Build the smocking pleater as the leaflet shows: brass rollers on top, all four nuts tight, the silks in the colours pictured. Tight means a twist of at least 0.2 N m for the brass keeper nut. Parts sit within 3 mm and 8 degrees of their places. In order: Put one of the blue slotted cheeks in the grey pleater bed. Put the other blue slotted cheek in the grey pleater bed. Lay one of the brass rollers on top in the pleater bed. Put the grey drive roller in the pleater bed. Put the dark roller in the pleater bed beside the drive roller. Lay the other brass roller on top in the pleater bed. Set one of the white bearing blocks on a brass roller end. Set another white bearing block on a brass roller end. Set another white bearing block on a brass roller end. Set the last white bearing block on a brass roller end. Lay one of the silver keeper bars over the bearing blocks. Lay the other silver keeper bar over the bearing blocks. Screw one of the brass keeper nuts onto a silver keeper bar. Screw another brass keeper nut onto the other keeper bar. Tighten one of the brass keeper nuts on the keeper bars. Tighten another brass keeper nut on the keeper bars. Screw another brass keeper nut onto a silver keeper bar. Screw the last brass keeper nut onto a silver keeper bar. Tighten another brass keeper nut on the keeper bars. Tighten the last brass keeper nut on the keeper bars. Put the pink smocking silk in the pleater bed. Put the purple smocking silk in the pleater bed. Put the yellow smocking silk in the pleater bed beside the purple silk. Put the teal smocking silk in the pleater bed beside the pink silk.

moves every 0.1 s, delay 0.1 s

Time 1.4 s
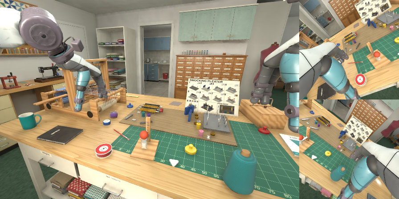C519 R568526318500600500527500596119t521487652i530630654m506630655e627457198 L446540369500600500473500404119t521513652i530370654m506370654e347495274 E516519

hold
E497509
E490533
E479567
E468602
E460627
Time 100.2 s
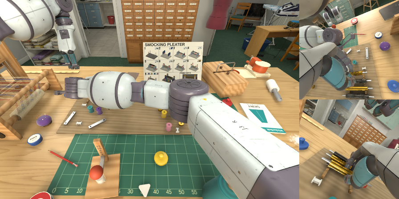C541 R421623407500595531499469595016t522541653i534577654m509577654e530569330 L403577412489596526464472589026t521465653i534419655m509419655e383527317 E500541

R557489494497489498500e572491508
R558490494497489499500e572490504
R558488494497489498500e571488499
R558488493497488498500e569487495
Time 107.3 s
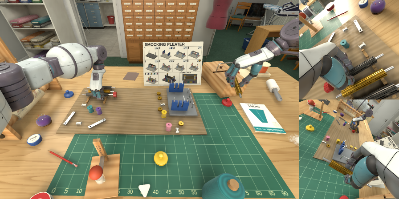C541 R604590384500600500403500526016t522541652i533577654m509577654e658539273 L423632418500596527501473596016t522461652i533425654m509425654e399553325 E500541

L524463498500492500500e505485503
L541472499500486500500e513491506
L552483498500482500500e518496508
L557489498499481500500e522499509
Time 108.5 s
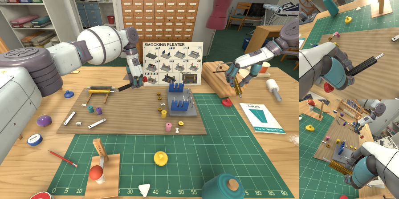C541 R604590384500600500403500526016t522541652i533577654m509577654e658539274 L479612416482596520439473575016t522461652i533425654m509425654e420545333 E500541

L555487498501481499500e524495504
L554487499501480499500e526494504
L554489499500480499500e528495504
L555488499501481499500e529495504
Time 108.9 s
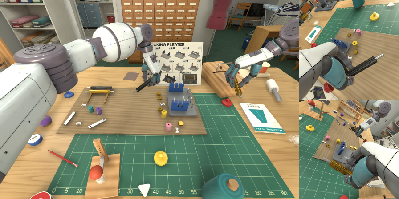C541 R604590384500600500403500526016t522541652i533577654m509577654e658540274 L498608416478596516423473558016t522461652i533425654m509425654e431544335 E500541

L555488499501481500500e530494502
L555488498501480500500e531493502
L554489498501480500500e533493501
L554489498501481499500e534493500
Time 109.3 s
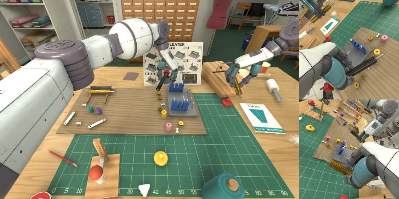C541 R604590384500600500403500526016t522541652i533577654m509577654e658539274 L523604415474596508409473531016t522461652i533425654m509425654e444542336 E500541

L552494499501482499500e534495499
L547505499501483499500e532500498
L536519499501487500500e524508497
L521527499501492500500t502474491e514513498
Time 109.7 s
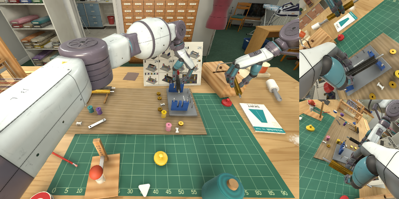C541 R604590384500600500403500526016t522541652i533577654m509577654e658540274 L543604414473596501404473508016t522461652i533425654m509425654e458541336 E500541

L508532499e505517498
L501527500e500515498
L499516500501500499500e499509500
Rt502526491
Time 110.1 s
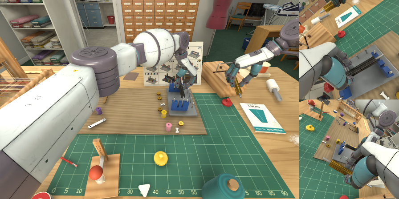C541 R604590384500600500403500526016t522541652i533577654m509577654e658539273 L547615414473596500404473503016t521461652i533425654m509425654e463546335 E500541

hold
hold
L500499500
hold
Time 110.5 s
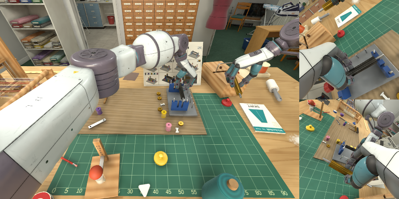C541 R604590384500600500403500526016t522541653i533577654m509577654e658539274 L547616414473596500404473503016t521461652i533425654m509425654e463547335 E500541

L500502501501500500500
L500505501502501500500
L500507500
L500505500
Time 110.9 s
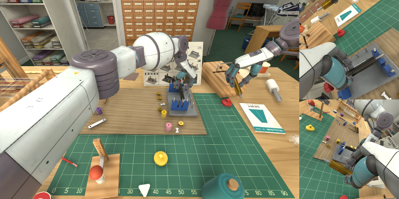C541 R604590384500600500403500526016t522541653i533577654m509577654e658539274 L547618414473596502404473503016t521461652i533425654m509425654e463548335 E500541

L501504500
L501504500
hold
L500500499501500500500
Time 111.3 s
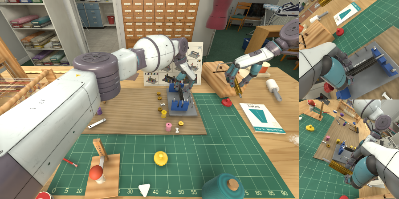C541 R604590384500600500403500526016t522541653i533577654m509577654e658539274 L547621414473596502404473503016t521461652i533425654m509425654e464550335 E500541

hold
hold
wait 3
L500498498
hold
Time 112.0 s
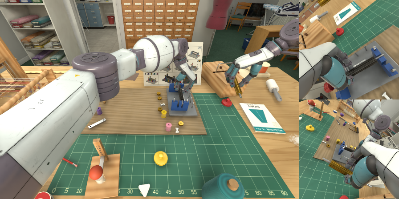C541 R604590384500600500403500526016t522541653i533577654m509577654e658539274 L547621414473596503404473503016t521461652i533425654m509425654e463550335 E500541

hold
hold
L500503500
L500509499
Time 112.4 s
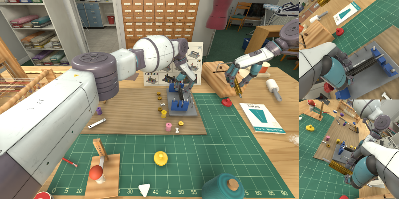C541 R604590384500600500403500526016t522541653i533577654m509577654e658540274 L547621414473596503404473503016t521461652i533425654m509425654e462550335 E500541

L500513499
L500512499
L500509500
L500507500
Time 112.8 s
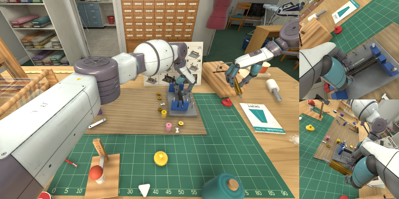C541 R604590384500600500403500526016t522541653i533577654m509577654e658539274 L547627414473596503404473503016t521461652i533425654m509425654e463553334 E500541

hold
L500500499
hold
hold
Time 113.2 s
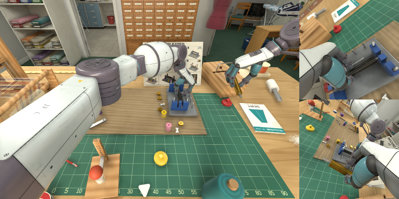C541 R604590384500600500403500526016t522541653i533577654m509577654e658539274 L547628414473596503404473503016t521461652i533425654m509425654e464554334 E500541

L500500499t500487496i499507498m500507497
Lt500501500i500501500m500501500
Li500499500m500499500
hold
L499499500t500499500i500499500m500499500
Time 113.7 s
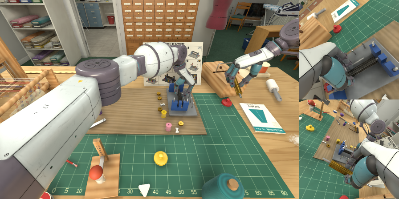C541 R604590384500600500403500526016t522541653i533577654m509577654e658540274 L547629414473596503404473503019t521464653i534424655m509424655e463554334 E500541

Lt500500499i500499500m500499500
Lt500503500i500496500m500496500
Ri499487496 Li500496499m500496499
Li500497500
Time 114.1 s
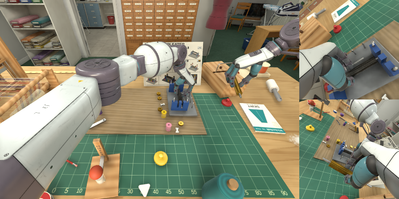C541 R604590384500600500403500526016t522541653i533577654m509577654e658540274 L547628414473596503404473503022t521464652i534422654m509422655e464554334 E500541

Li500498500m500498500
L501494500
L504485499e503489501
L506474499e503483502
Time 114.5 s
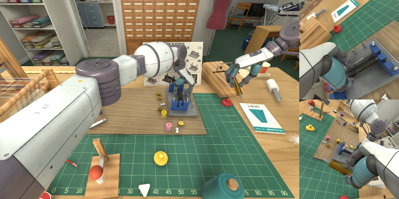C541 R604590384500600500403500526016t522541653i534577654m509577654e658540274 L547628414473596503404473503027t521466653i534418654m509418654e464554334 E500541

L506466499e503480502
L499465500499498500500e495481502
L487465503500494500500
L469476507500489500500
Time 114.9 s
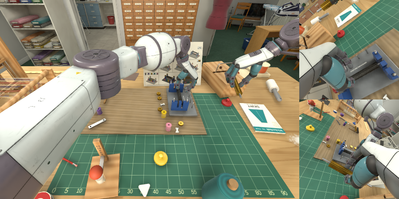C541 R604590384500600500403500526016t522541653i534577654m509577654e658540274 L549616414473596502404473503028t521466653i534418654m509418654e464546335 E500541

L454491511500485500500
L444504513499482499500e449497502
L442508513499480499500
L443506513500480500500
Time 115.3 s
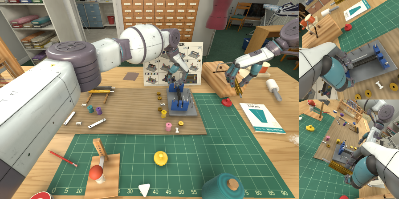C541 R604590384500600500403500526016t522541653i534577654m509577654e658540274 L533611418473596497405473484028t521466653i534418654m509418654e447543336 E500541

L444507512500481500500e454499496
L443507513500481500500e456498494
L442506513500480499500e458497494
L442506513499480499500e461498492
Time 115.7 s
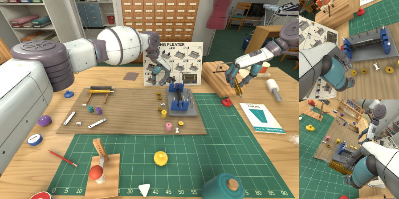C541 R604590384500600500403500526016t522541653i534577654m509577654e658540274 L510614423475596490413473459028t521466653i534418654m509418654e428542335 E500541

L442507514500481500500e465498491
L442507513500481500500e467499491
L443506513500481500500e469499491
L442506513500481500500e471499491
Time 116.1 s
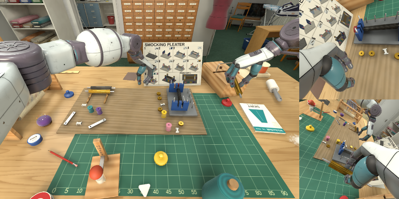C541 R604590384500600500403500526016t522541653i534577654m509577654e658539274 L487617428479596483427473437028t521466653i534418654m509418654e413541331 E500541

L442506512500481500500e474499492
L442505512500481500500e475499490
L444507512500480500500e479501491
L444509512500480500500e481502492
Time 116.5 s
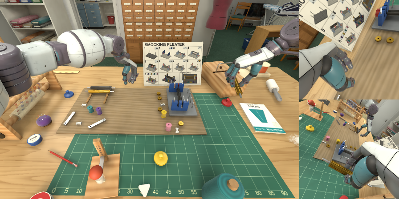C541 R604590384500600500403500526016t522541653i534577654m509577654e658539274 L464619433485596478447473420028t521466653i534418654m509418654e402541328 E500541

L444507512500481501500e483501492
L443506512500481501500e485501493
L444505511500481500500e488502495
L445506511500482500500e491501495
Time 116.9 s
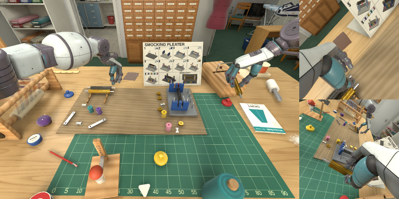C541 R604590384500600500403500526016t522541653i534577654m509577654e658539274 L441622438492596474471472408028t521466653i534418654m509418654e395542325 E500541

L449505510501483501500e492503496
L459505509501486501500e496504498
L470504507500490501500e499503498
L482501505500494500500
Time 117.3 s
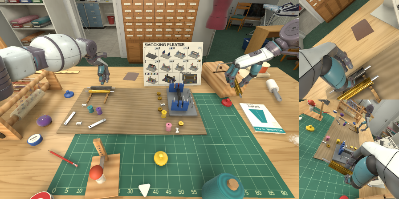C541 R604590384500600500403500526016t522541653i534577654m509577654e658540274 L421625442498596472493472404028t521466653i534418654m509418654e392543323 E500541

hold
hold
hold
hold
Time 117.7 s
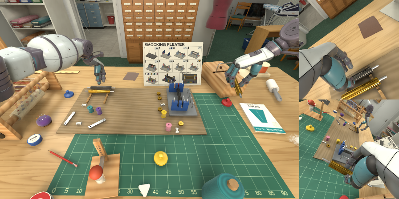C541 R604590384500600500403500526016t522541653i534577654m509577654e658539274 L417625443500596472498472404028t521466653i534418654m509418654e392544323 E500541

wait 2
L500500500
L500500501
hold
L500500500
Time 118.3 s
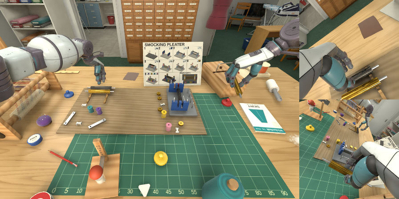C541 R604590384500600500403500526016t522541653i534577654m509577654e658540274 L417625443500596472498472404028t521466653i534418654m509418654e392544323 E500541

hold
hold
L499507497
Rt503526490i497486495 L498514494
L498519493500500501500
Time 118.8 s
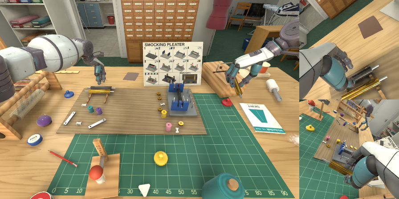C541 R604590384500600500403500526016t522541653i534577654m509577654e658539274 L417625443500596472498472404028t521466653i534418654m509418654e392544323 E500541

L499517495
L500515495
L499513495
L499508497
